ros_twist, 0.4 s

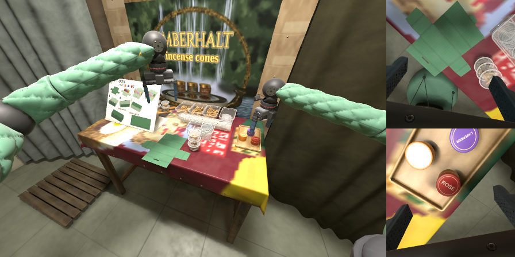R 630 -498 108, 0 0 -100, 25 -97 0, 110. L 744 -23 270, 0 0 -100, 0 -100 0, 110. Camera 147 -25 510, 80 -19 -57, -23 -97 0

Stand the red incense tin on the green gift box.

right_twist: {linear: {x: -0.003, y: 0.005, z: -0.082}, angular: {x: 0.00, y: 0.00, z: 0.00}}
right_gripper: {position: 0.070}
left_twist: {linear: {x: 0.000, y: 0.000, z: 0.000}, angular: {x: 0.00, y: 0.00, z: 0.00}}
left_gripper: {position: 0.110}
